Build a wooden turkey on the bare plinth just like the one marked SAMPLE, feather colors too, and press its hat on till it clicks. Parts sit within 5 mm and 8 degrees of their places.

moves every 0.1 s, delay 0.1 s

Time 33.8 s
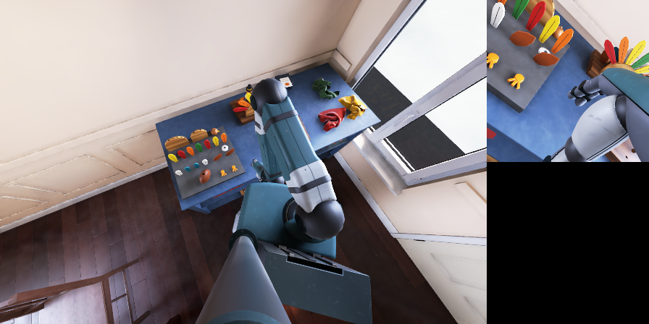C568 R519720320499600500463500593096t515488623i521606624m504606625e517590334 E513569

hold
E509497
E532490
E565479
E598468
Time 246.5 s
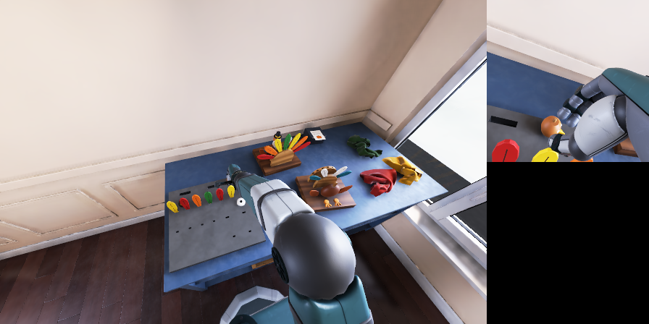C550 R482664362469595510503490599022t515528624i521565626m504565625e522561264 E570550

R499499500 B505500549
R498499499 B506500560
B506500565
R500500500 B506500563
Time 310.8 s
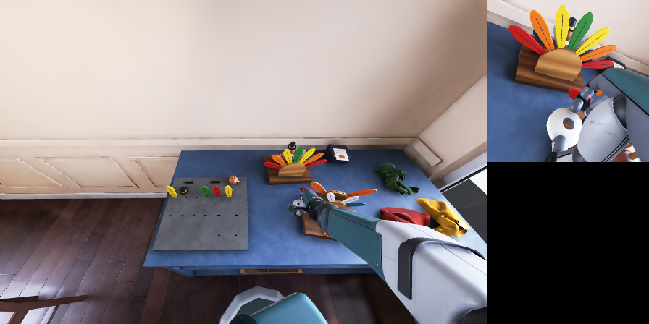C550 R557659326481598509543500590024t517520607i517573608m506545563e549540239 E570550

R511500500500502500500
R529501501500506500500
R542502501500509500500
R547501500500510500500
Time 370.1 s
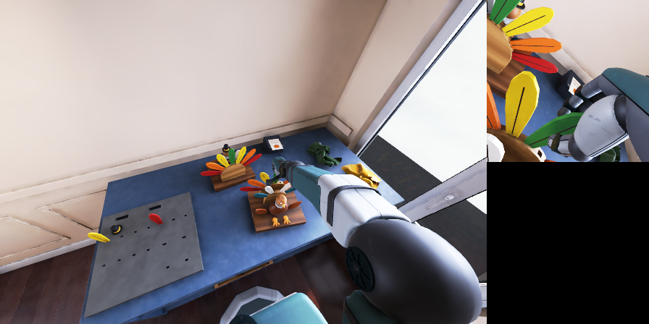C550 R539653364509599512487489599023t515528624i521566626m504566626e542552258 E570550

R500478499
R498478500
R491475502502497499500
R483474504503493497500
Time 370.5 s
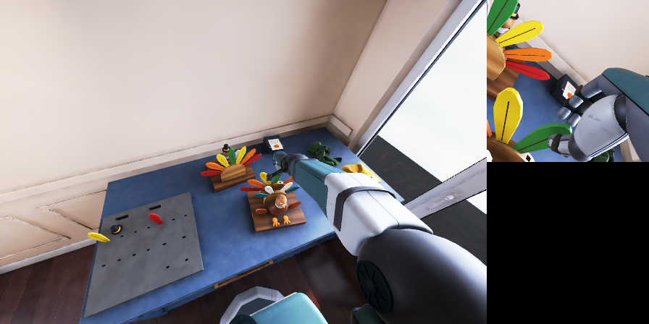C550 R537643364509599514485488598023t515528624i521566626m504566626e542548254 E570550

R474481506505490495500
R466493509506488494500
R461499510506488494500
R462499509506489495500
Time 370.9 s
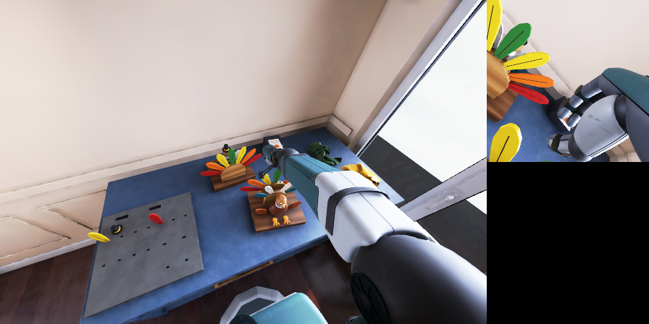C550 R524638368514596523468482593023t515528624i521566626m504566626e537548253 E570550

R475499505504493497500
R490499501
R498500500
hold
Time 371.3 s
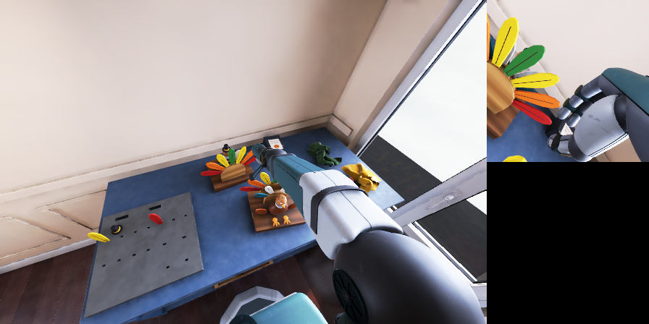C550 R518638370515595527462480590023t515528624i521566626m504566626e535549254 E570550

hold
hold
B499500500
B495500500
B489500500
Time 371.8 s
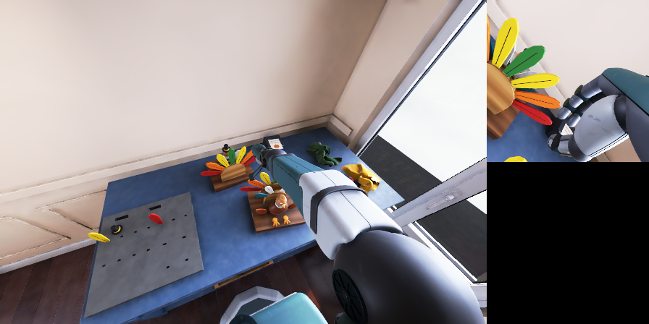C550 R517638369515595527462480590023t515528624i521566626m504566626e535549254 E570550

B482500500
B476500500
B471500500
B466500500
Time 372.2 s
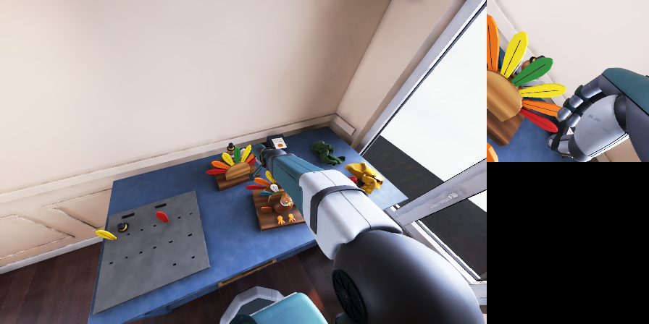C550 R518638369515595527462480590023t515528624i521566626m504566626e535549254 E570550

B461500500
B455500500
B450500501
B446500501
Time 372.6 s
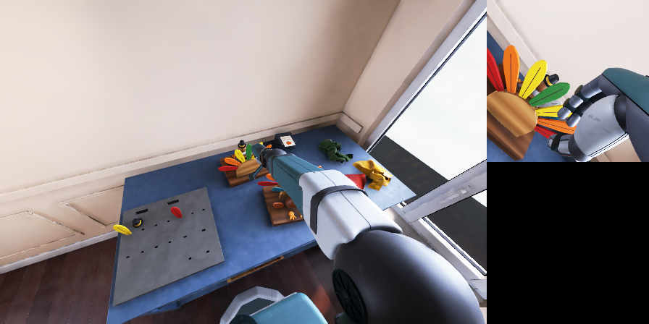C550 R518638369515595527462480590023t515528624i521566626m504566626e535549254 E570550

B442500500
B439500500
B435500500
B433500500
